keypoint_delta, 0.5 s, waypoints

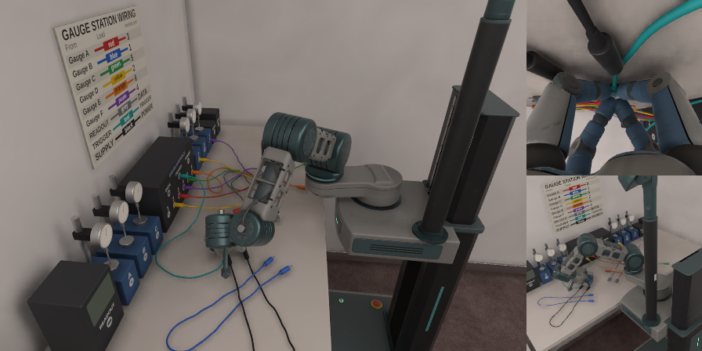R -102 683 796, -5 67 74, -74 -52 43, 10, tips 0 -17 155, 17 0 155, 0 11 154, -8 0 154. Base. Camera 1566, 0 52 85, 100 0 0

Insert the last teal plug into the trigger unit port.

R500490501491493507505503498t500512493i479500488m500481488r519500487 B500500500
